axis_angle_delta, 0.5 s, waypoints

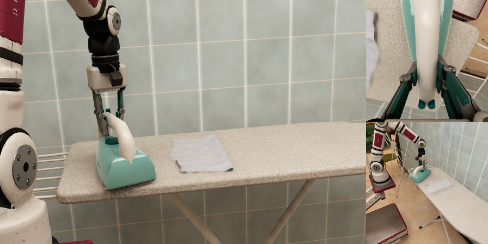R 693 -172 996, 1 0 -100, -30 95 0, 28. Camera -384 -213 1302, 95 -12 -28, -14 -99 -5

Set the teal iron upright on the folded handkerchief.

position: 0.4 -1.2 4.2; rotation: -0.73 -0.64 0.25 0.1; gripper: 0.0
